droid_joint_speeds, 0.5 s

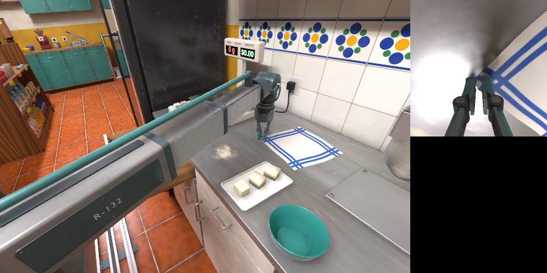R joints -18 92 169 169 0 -92 -18, 810 238 876, 0 -1 -100, 58 -81 1, 8. Torso joints 585. Base. Camera 289 -242 1335, 39 74 -55, 86 -50 -7

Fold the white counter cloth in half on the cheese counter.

[0.01, 0.00, 0.001, 0.001, 0.00, 0.00, -0.01, 0.91, 0.000, 0.000, 0.000, 0.000]
